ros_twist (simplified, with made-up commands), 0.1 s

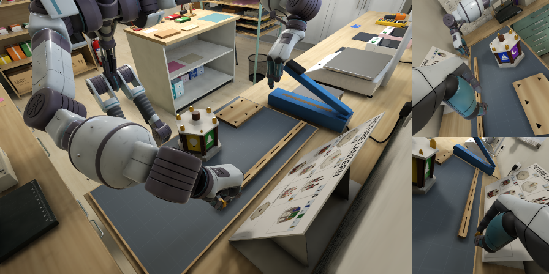R 932 -195 87, 0 2 -100, 21 98 2, 1, tips 21 43 153, 24 74 155, 9 55 80. L 787 247 214, 0 0 -100, -21 98 0, 15, tips 22 -33 153, 23 -83 154, 9 -54 93. Base. Camera 1161 -437 610, -57 49 -66, 70 71 -7

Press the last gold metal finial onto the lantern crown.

right_twist: {linear: {x: -0.118, y: 0.072, z: 0.080}, angular: {x: 0.00, y: 0.02, z: -0.10}}
right_gripper: {position: 0.000}
right_thumb: {thumb_x: 0.000, thumb_y: 0.000, thumb_z: 0.000}
right_index: {index_x: 0.000, index_y: 0.000, index_z: 0.000}
right_middle: {middle_x: 0.000, middle_y: 0.000, middle_z: 0.000}
left_twist: {linear: {x: 0.000, y: 0.000, z: 0.000}, angular: {x: 0.00, y: 0.00, z: 0.00}}
left_gripper: {position: 0.015}
left_thumb: {thumb_x: 0.000, thumb_y: 0.000, thumb_z: 0.000}
left_index: {index_x: 0.000, index_y: 0.000, index_z: 0.000}
left_middle: {middle_x: 0.000, middle_y: 0.000, middle_z: 0.000}
cmd_vel: {linear: {x: 0.000, y: 0.000}, angular: {z: 0.00}}
